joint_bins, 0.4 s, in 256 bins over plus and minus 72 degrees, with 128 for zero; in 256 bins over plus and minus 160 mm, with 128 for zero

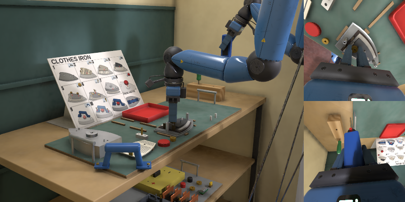R joints 17 -1 135 14 -106 -20, 463 -279 289, 50 8 -86, -17 99 0, 46. L joints -4 1 95 0 -96 -145, 442 191 63, 0 0 -100, 52 -85 0, 19. Torso joints 769. Base. Camera -165 1154 427, 57 -78 -26, -81 -59 1

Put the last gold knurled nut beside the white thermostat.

128 128 128 128 128 128 98 128 128 128 128 128 215 1 128 128 128 128
